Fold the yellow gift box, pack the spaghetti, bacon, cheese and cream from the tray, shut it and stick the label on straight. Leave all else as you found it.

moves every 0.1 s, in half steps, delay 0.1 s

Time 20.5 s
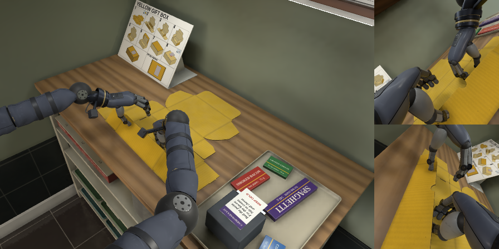C541 R481688438499600504460496592013t515533624i521561625m504561625r488561622l472563609e497639337 L459674458540591513413542472064t516493624i521414626m504414625r488413622l472411609e353643403

L510520513
L511520511
L511522511t498491500
R501542503 L509522510t497490500
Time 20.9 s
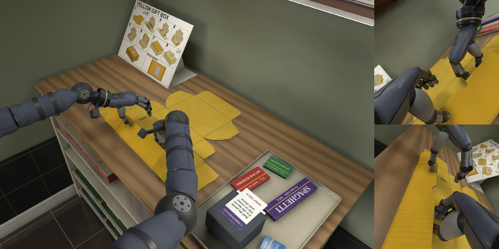C541 R481688437499600504460496592012t514534624i521561625m504561625r488561622l472563609e497639337 L460674459539591512413541472066t517495624i521414626m504414625r488413622l472411609e356644403

L507522509t497489500
Rt505495502 Lt497488500
Lt497488499
Rt506495502 Lt496487499
hold
Lt496486500
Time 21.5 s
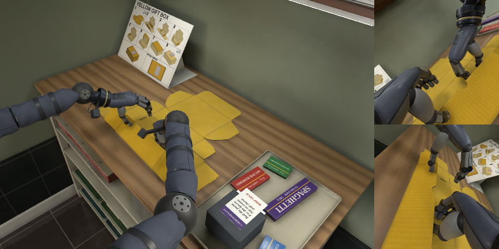C541 R481688437499600504460496592012t515534624i521561625m504561625r488561622l472563609e497639337 L460674459539591512413541472066t516495624i521414626m504414625r488413622l472411609e356644403

Rt506494503
hold
hold
hold
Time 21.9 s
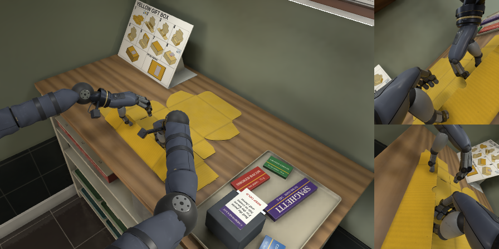C541 R481688437499600504460496592011t515534624i521561625m504561625r488561622l472563609e497639337 L460675459539591512413541472064t515493624i521414626m504414625r488413622l472411609e356644403

L506516507t497487500
L502512505
Rt507493501 L499506502
L494500498
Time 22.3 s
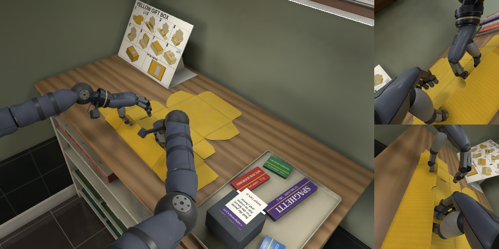C541 R481687438499600504460496592012t515534625i521561625m504561625r488561622l472563609e497639337 L460674458539591513413541472062t514491625i521414626m504414625r488413622l472411609e355644403

Rt506493501 L491498496t499491499
L489496496t500495499e473492504
L485496494t501499500e471488503
L484496491499498502500t501501500
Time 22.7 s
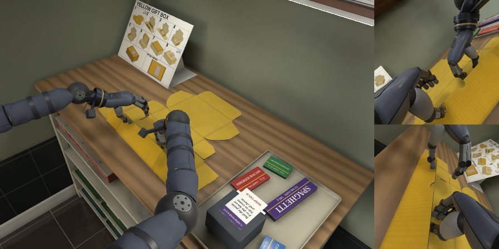C541 R481688438499600504460496592012t516533624i521561625m504561625r488561622l472563609e497639337 L457672456540591513413542472054t513483624i521414626m504414625r488413622l472411609e351643404

Rt504493502 L482498491499496502500t502503500
R499542497 L480500490497494503500t501505500
L480502492497492503500t501505500
L481506493499490504500t501505500
